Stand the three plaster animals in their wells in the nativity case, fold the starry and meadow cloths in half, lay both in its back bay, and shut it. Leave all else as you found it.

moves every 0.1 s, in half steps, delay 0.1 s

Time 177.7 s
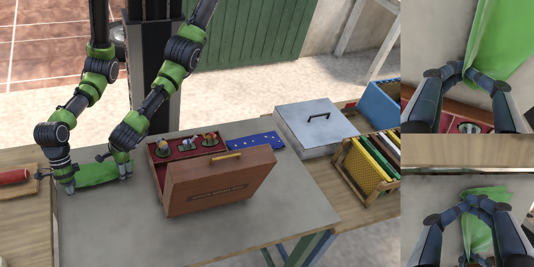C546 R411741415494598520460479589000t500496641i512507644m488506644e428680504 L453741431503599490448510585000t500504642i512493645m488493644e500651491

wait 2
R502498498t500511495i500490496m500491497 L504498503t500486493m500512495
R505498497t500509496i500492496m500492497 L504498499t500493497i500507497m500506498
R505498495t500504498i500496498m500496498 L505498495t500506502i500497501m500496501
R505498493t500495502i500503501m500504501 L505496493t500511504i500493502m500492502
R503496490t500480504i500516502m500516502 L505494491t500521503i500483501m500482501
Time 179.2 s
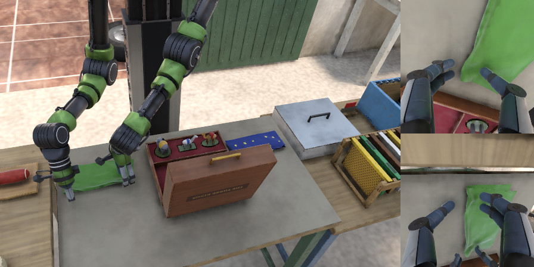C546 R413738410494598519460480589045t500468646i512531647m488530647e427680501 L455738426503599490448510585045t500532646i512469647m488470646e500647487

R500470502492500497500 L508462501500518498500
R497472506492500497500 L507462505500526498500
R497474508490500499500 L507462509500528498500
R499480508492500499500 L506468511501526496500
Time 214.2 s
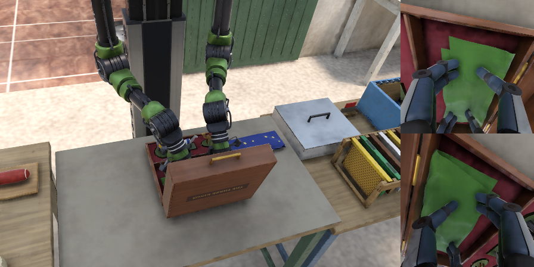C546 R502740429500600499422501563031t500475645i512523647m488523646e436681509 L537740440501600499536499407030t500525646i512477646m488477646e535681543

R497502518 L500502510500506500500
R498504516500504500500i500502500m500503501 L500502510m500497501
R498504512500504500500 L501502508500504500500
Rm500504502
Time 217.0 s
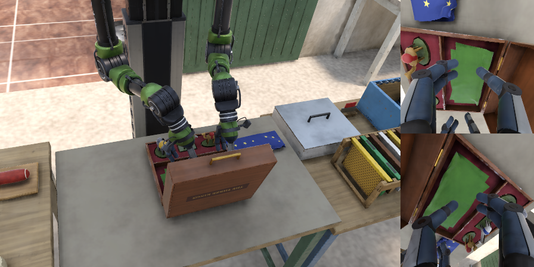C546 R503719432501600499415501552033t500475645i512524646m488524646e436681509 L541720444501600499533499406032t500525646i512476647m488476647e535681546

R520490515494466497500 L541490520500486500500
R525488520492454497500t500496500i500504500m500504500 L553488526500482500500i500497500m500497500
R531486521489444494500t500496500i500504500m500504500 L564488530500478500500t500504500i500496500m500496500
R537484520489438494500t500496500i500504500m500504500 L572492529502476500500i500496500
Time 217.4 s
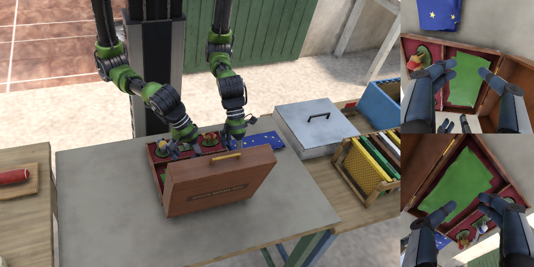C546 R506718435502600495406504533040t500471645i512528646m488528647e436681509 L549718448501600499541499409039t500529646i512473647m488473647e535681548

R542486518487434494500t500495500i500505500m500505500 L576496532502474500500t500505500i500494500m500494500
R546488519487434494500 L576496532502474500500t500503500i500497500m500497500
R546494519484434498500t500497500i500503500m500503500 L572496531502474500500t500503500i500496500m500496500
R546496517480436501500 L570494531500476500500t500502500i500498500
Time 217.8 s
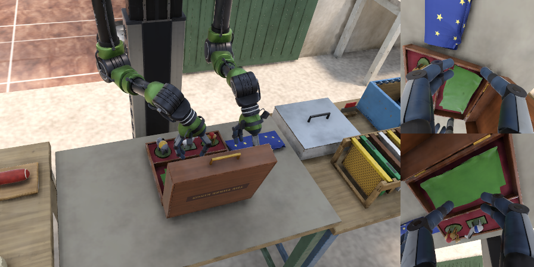C546 R514716438508599489400508494049t500466645i512533646m488532647e437681508 L562718453500600500554500416048t500533646i512468647m488468647e535681550

R547500513475436502500 L572496533500478500500
R549502511473436502500 L574498535500480498500
R549502509473438504500 L572500533500480498500
R549502507471438504500 L568502531500480498500
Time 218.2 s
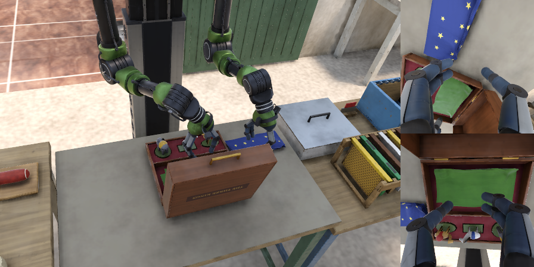C546 R523716439513597479410503456051t500465645i512533646m488533647e440680505 L575717458499600500565500424051t500535646i512466647m488466647e535681551

R548502505471438504500 L562502530500482498500
R548502505471438504500 L558502529500482498500
R545500507473438506500 L557500527500482498500
R545500509475438506500 L557498525500482500500
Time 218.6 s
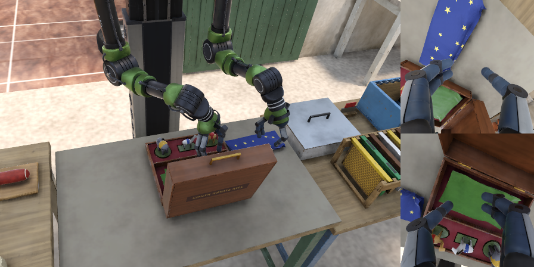C546 R531716440520593468432490427051t500465645i512533646m488533647e445679503 L586718463500600500573500432051t500535646i512466647m488466647e535681551

R545500511476438511500 L557500525500482500500
R545502511476436513500 L559504527500484500500
R547506513478436515500 L557506527500486498500
R548510515478436515500 L555508526500486498500
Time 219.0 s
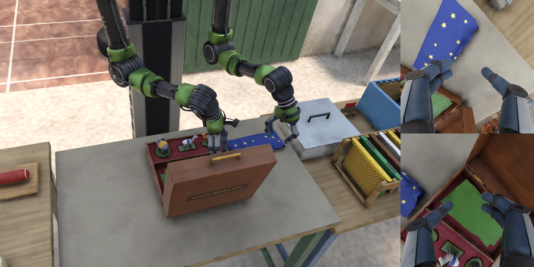C546 R540717441528589464465474410051t500465645i512533646m488533647e451678499 L596718467499600500580500440051t500535646i512466647m488466647e536681549

R546512515477438517500 L549508526500486498500
R542514514477438517500 L545508525500486498500
R540510514480438515500 L541506524500488500500
R538510514481438515500 L535506523500488500500
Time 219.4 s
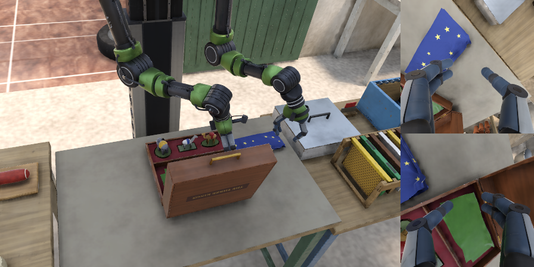C546 R548719444533587463504460409051t500465645i512533646m488533647e458675496 L605720472500600500585500447051t500535646i512466647m488466647e537681548

R534510517483436516500 L531506521500490500500
R532512517485436518500 L530504517500492498500
R528514518487434518500 L528504514500494498500
R526514518487436518500 L526506514500494498500
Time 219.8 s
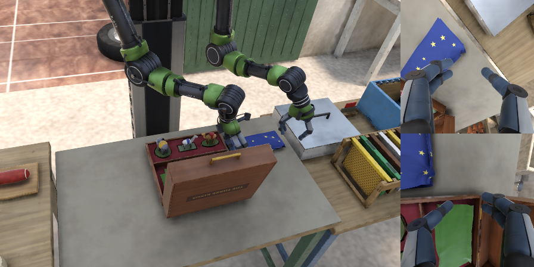C546 R555721446538587468541453422051t500465645i512533646m488533647e466672494 L611721475500600500588500452051t500535646i512466647m488466647e539681547

R523514520487436518500 L524506514500494500500
R523512520487436518500 L524506514500494500500
R519510521487434518500 L519504511500494500500
R517508519489434517500 L513504510
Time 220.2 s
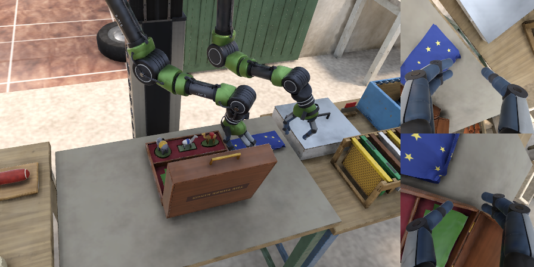C546 R559724450539589477573455448051t500465645i512533646m488533647e473668493 L616723477500600500589500455051t500535646i512466647m488466647e540681546

R513508518489434517500 L507504507
R513506520490434515500 L505504507502498500500
R509506520490434515500 L503506507
R507506519490434513500 L501506506504500501500
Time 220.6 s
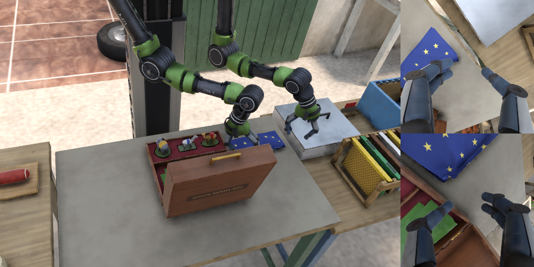C546 R562726453538592487591461484051t500465645i512533646m488533647e478665494 L618724478499600501590501456051t500535646i512466647m488466647e541681545

R504506517490434513500 L501506506
R502506516490434513500 L499506506
R502506514490434513500 L499506506502500500500
R502508514490434513500 L497506504504500501500
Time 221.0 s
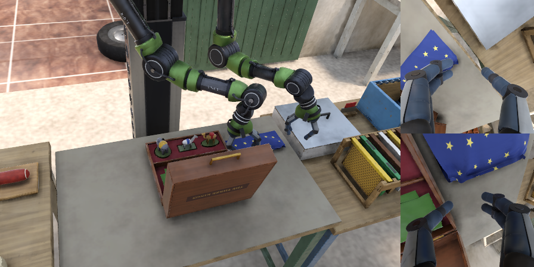C546 R563727456534594496592468524051t500465645i512533646m488533647e481664495 L618725479499600502590502456051t500535646i512466647m488466647e541681545

R502508512490432511500 L495506503504502499500
R500508512491432509500 L492506501504504499500
R498506512493432505500 L486506500505506497500
R496504514493432503500 L480504497505508497500
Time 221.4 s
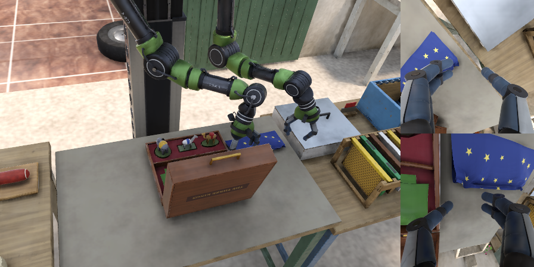C546 R564729458528596504576476560051t500465645i512533646m488533647e481664497 L618727480499600505589503455051t500535646i512466647m488466647e541681545

R496504514493432503500 L476504496505508497500
R494504513493432505500 L474506496503508496500
R496504512493432505500 L474508496503508496500
R494506511493432503500 L476510496505508497500
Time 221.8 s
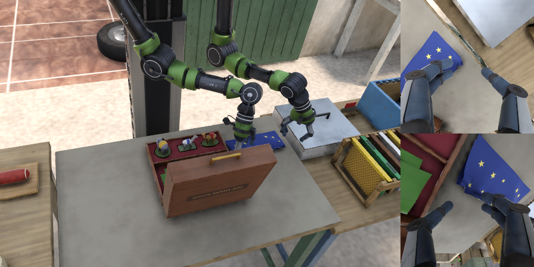C546 R563730460522597511546480586051t500465645i512533646m488533647e478666499 L614728479502600507587502451051t500535646i512466647m488466647e539681546

R495506509494432499500 L476510496505510497500
R495504507495432495500 L474510496507512495500
R493504507495432495500 L474508496507514495500
R495504507495432493500 L474506496507514495500
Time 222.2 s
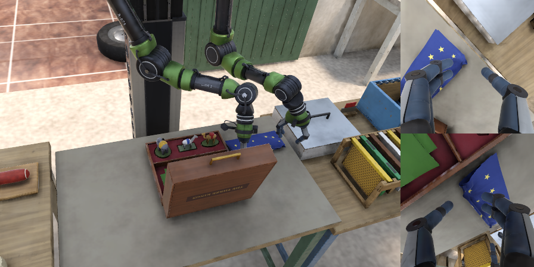C546 R563731462517597515512483598051t500465645i512533646m488533647e474669500 L611730478504599510584502447051t500535646i512466647m488466647e538681548

R495504505495436493500 L476506498505512495500
R495504503495442493500 L478508499505512495500
R495502503497454495500 L482508497505510497500
R495502503497466495500 L486506498505508497500
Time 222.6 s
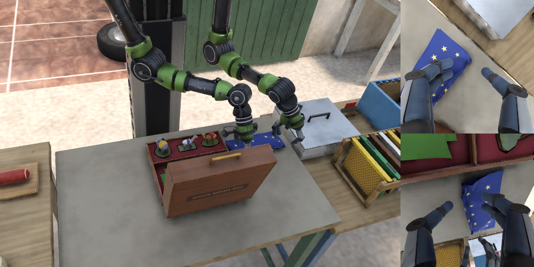C546 R562732463513597518470486594051t500465645i512533646m488533647e470671501 L607731477509599513580501439051t500535646i512466647m488466647e536681549

R496500501498480498500 L490502500502504498500
L494500501
hold
R498498502
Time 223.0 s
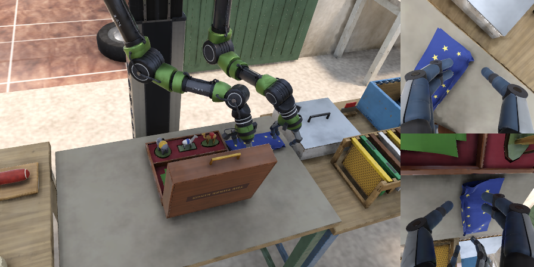C546 R562732463512597519458487590051t500465645i512533646m488533647e468672501 L605732477510598515578501437051t500535646i512466647m488466647e536681550

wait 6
R500504502 L496502501502500502500
R502508502502500498500 L494506501503498505500
R503514505504500499500 L492512501505498509500
R501516504504500499500 L490518500506496511500
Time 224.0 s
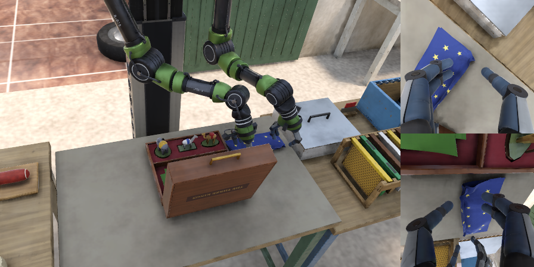C546 R562733463512597520458487590051t500465645i512533646m488533647e468672501 L605733477508598516578504438051t500535646i512466647m488466647e536681550

R501520504504500499500 L492520501506496511500
R499522504504500499500 L494522501507496509500
R499522504 L496522501
R500522502 L498520502
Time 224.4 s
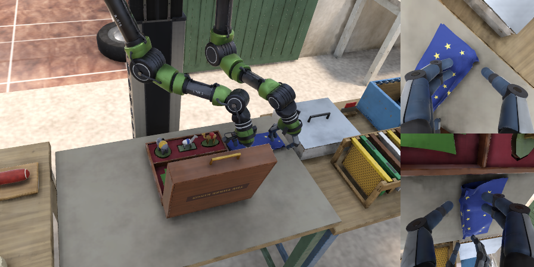C546 R563737464512597522458484590051t500465645i512533646m488533647e469672500 L604737477501598520579511440051t500535646i512466647m488466647e538681547

R500520502 L498516500
R498518500 L498514500500500500500
R500512502 L498510500
R500508502 L498506500
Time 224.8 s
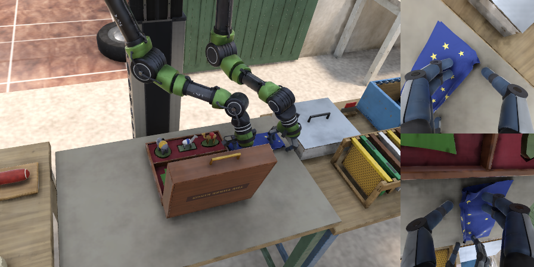C546 R563741464512597523458484590051t500465645i512533646m488533647e470671500 L604740477501598520579512440051t500535646i512466647m488466647e538681546

hold
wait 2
Rt500502500i500497500m500497500 L498500502t500499500i500501500m500501500
R498504502t500504500m500496500 Lt500495499i500504499m500504499
Rt500512498i500491499m500491499 L498502502t500496500i500504500m500504500
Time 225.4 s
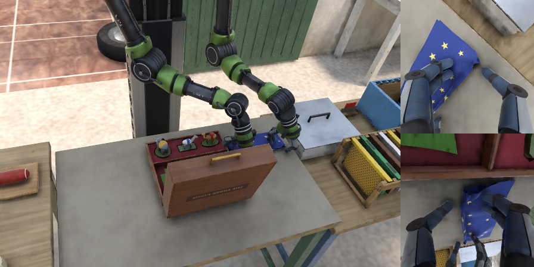C546 R563741464513597522459485590050t500466645i512533646m488533647e470671500 L604741477501598520579512440051t500535646i512466647m488466647e539681546

Rt500515497i500489498m500489498 Lt500495500i500505500m500505500
R497504504t500520494i500484496m500485496 L500502502t500496500i500504500m500505500
R498502502t500517495i500486497m500486497 Lt500495500i500505500m500505500
R498500502t500515495i500486497m500486497 L497502504t500495500i500505500m500505500
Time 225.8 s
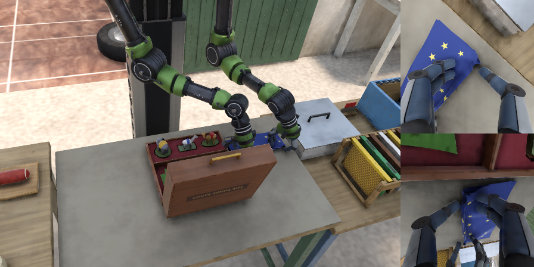C546 R563742464512597523458484590024t500481642i512522645m488522645e470671500 L604741477501598520579512440041t500530645i512471647m488471647e538681546

Rt500512496i500488497m500488497 L497504504t500492500i500508500m500505500
R496500501t500509498i500490498m500490498 Lt500495500i500505500m500505500
Rt500507499i500492498m500492498 L497506504t500492500i500505500m500509500
R498502500t500506499i500493499m500493499 Lt500495500i500505500m500505500
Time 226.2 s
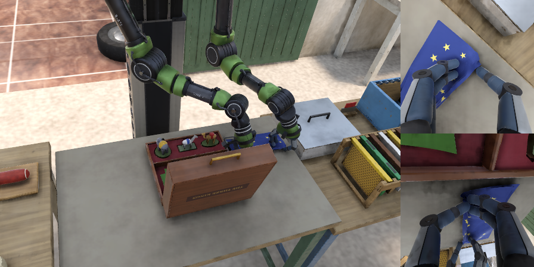C546 R563742464513597523458484590000t500496637i512508641m488508642e470671500 L604742477501598520579511440030t500524646i512478647m488477647e538681546

Rm500493498 L495508505t500495500i500505500m500505500
Rt500504500i500495499m500494499 Lt500494500i500505500m500504500
Rt500501501i500497500m500497500
Rt500502500m500496499 Lt500494500i500505500m500505500
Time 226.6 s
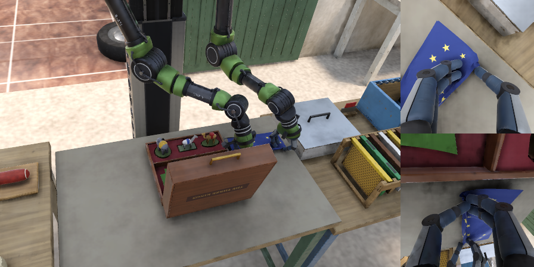C546 R563743464513597523458484590000t500497639i512507643m488507643e470671499 L605742477502598519579511440021t500522646i512483647m488483647e538681546

R498500502t500506498i500493498m500492497 Lt500493499m500504500
Rt500509496i500491496m500491496 Lt500493499i500505500m500505500
Rt500508497i500491497 Lt500493499i500505500m500505500
Rt500507497i500492497m500492497 Lt500494500i500505500m500505500
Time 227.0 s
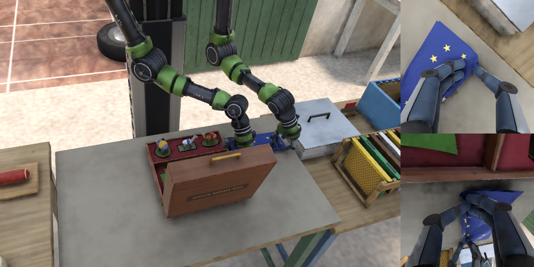C546 R563743464513597523458484590000t500497640i512507644m488507644e470671499 L604742477502598519579510440013t500518646i512488647m488488647e538681546

Rt500504499i500494498m500494498 Lt500494500i500505500m500506500
R498502502t500507497i500492497m500491497 Lt500494500i500505500m500506500
Rt500509496i500490496m500490496 Lt500493499i500505500m500506500
Rt500512494i500488495m500488494 Lt500493499i500505500m500506500
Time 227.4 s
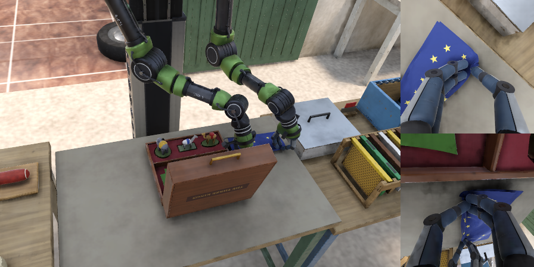C546 R563743464512597523458484590000t500497641i512506644m488507645e470671499 L604742477502598519579511440004t500515646i512494647m488494647e538681546

Rt500513493i500487494m500487493 Lt500493500i500505500
Rm500487494 Lt500494500
Lt500494500
Rm500487494 Lt500493499
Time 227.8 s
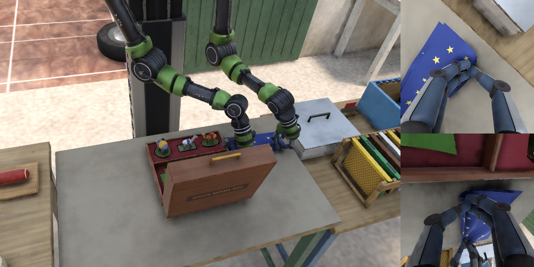C546 R563742464513597523458484590000t500497641i512506644m488506645e470671499 L604742477501598520579511440000t500509647i512497648m488498647e538681546

Lt500490495i500509496m500508496
Lt500481490i500516492m500515492
Lt500474484i500522488m500521488
Lt500475485i500521488m500520489
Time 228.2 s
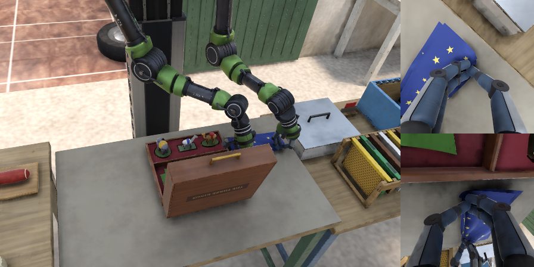C546 R563742464512597523458484590000t500497641i512506644m488506645e470671499 L604742477501598520579511440000t500507646i512497648m488498647e538681546

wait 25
L498498502498500500500
L498490502496500499500i500520489m500518490
L498486502494500497500t500483490i500513492m500511493
L498484502492500497500t500493497i500504497m500502498
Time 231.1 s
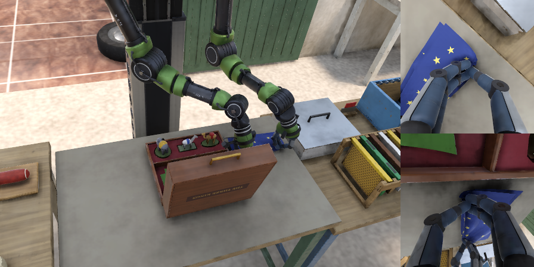C546 R563743464512597523458484590000t500497641i512506644m488506645e470671499 L604742477500598519579511440000t500506645i512498647m488499646e538681547

L498486502490500499500t500509500i500489500m500489500
L496488501490498499500t500503500i500495499m500493500
L495490503490498500500t500513500i500486499m500485500
L495492505490498500500t500504501i500495500m500494501
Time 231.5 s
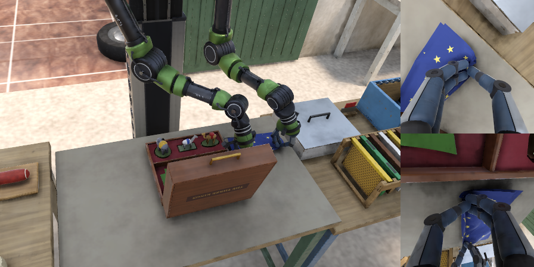C546 R563743464512597523458484590000t500497641i512506644m488506645e470671499 L604739478502599514579507439000t500510645i512492647m488493646e536681549

L495494507490498500500t500510500i500489500m500489500
L495496505490498499500t500515500i500485500m500484500
L495498503492500499500t500521500i500479500m500478500
Li500483500
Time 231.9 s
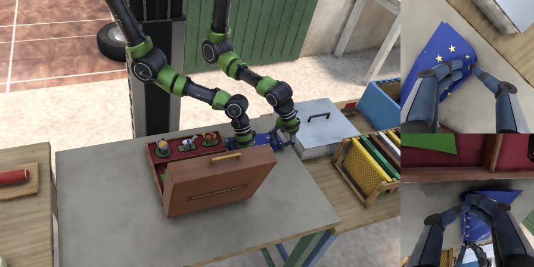C546 R563743464512597523458484590000t500497641i512506644m488506645e470671499 L603738478501600508580504440022t500520645i512481646m488481646e534681552

L498498502498500500500m500490500
hold
hold
L494502501497498504500
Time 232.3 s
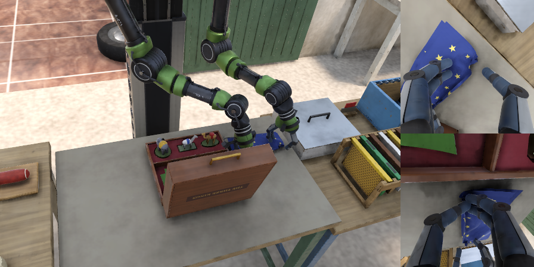C546 R563743464512597523458484590000t500497641i512506644m488506645e470671499 L603738478502600506580502440054t500536646i512465646m488465647e534681552

L490504502497498508500
L491508505497498508500
L493508503497498506500
L495508503497498504500
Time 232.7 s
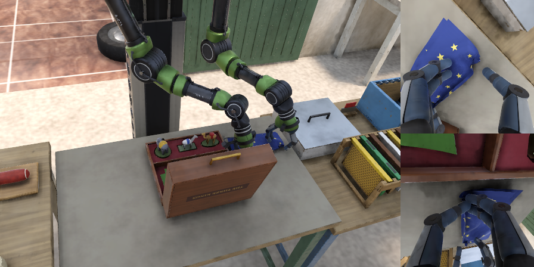C546 R563743464512597523458484590000t500497641i512506644m488506645e470671499 L602739478499600505581504441055t500537646i512464646m488464646e533681553

L495508503
L495512503
L498512502
hold
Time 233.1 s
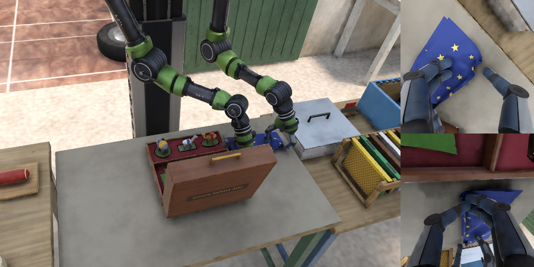C546 R563743464512597523458484590000t500497641i512506644m488506645e470671499 L601741479497600504581505442055t500537646i512464646m488464646e533681553

L498502500
Lt500501500
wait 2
Lt500498500i500502500m500502500
L498502500t500490498i500507499m500507499
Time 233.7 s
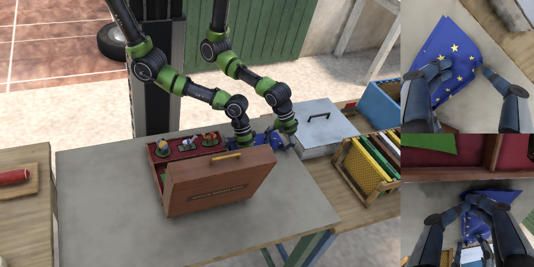C546 R563743464512597523458484590000t500497641i512506644m488506645e470671499 L601742479497600504581505442055t500536645i512464646m488464646e533681553

Lt500481496i500514498m500514498
Lt500477493i500517496m500518496
Lt500505502i500497501m500497501
Lt500510504i500495502m500495502
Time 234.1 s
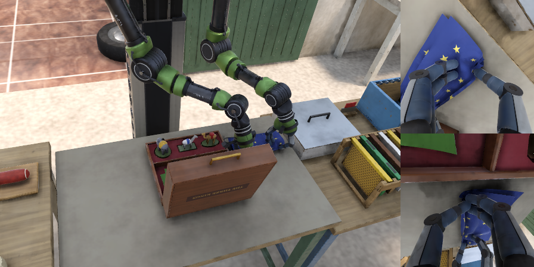C546 R563743464512597523458484590000t500497641i512506644m488506645e470671499 L601743479497600504581505442022t500518641i512478644m488479644e533681553

Lt500512504
Lt500503502i500499501m500499501
L500500500t500496499i500504499m500504499
Lt500489497i500509498m500509498
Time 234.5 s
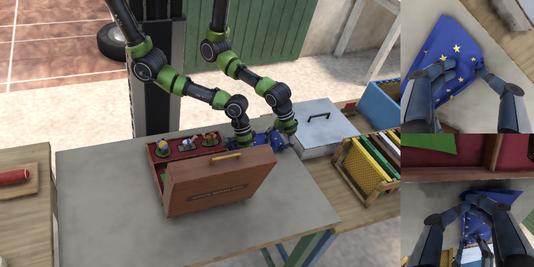C546 R563742464512597523458484590000t500497641i512506644m488506645e470671499 L601742479497600504581505442038t500527645i512471647m488471647e533681553

Lt500483494i500514496m500514496
Lt500487496i500511498
Lt500505503i500499502m500499502
Lt500504503i500498502m500499502
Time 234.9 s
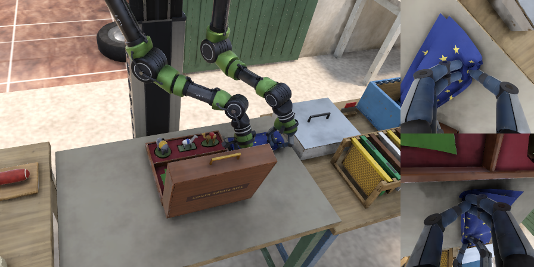C546 R563743464512597523458484590000t500497641i512506644m488506645e470671499 L601743479497600504581505442011t500512640i512484644m488484643e533681553

Lt500497500i500504500m500504500
Lt500484494i500512496m500512496
Lt500483493i500514495m500514495
Lt500486494i500512496m500512496
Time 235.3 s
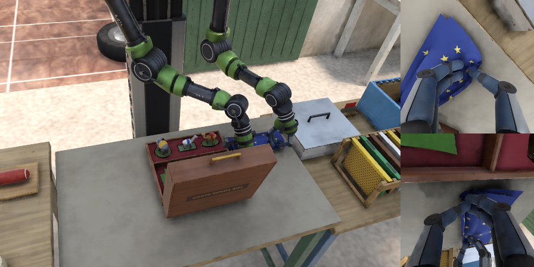C546 R563743464512597523458484590000t500497641i512506644m488506645e470671499 L601742479497600504581505442002t500508640i512488644m488489643e533681553

Lt500491496i500509497m500509497
Lt500492497i500508498
Lt500491496i500509497m500509497
hold
Lt500490496m500510497
Li500510496
Lt500489495m500510496
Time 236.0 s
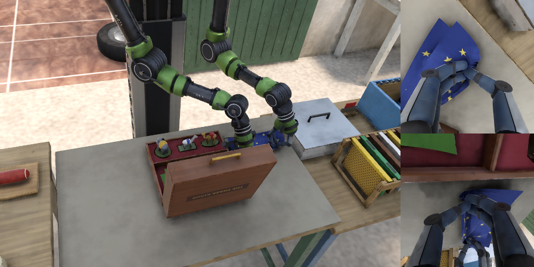C546 R563743464512597523458484590000t500497641i512506644m488506645e470671499 L601742479497600504581505442000t500504640i512492644m488492644e533681553

Li500511496m500511496
Lt500488494m500512495
hold
Li500512495
Lm500512495
hold
Lt500487494
hold
Lm500513494
Lt500487493i500513494
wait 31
R498498500 L498496502
R498496500 L498494502500500498500
R498490502 L498488502
R497484504 L498482502503498496500
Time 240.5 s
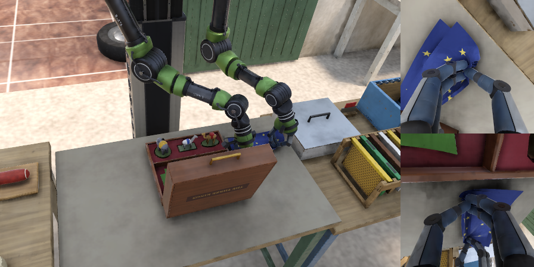C546 R563742464512597523458484590000t500497641i512505644m488506645e470671499 L601742479497600504581505442000t500503641i512492645m488492645e533681553

R495478507t500508496i500492496m500491496 L497478504
R493476507498500500500t500502500i500497499m500496499 L495474505503498496500
R493470507 L495472505501498496500
R495466507 L495468503501498494500
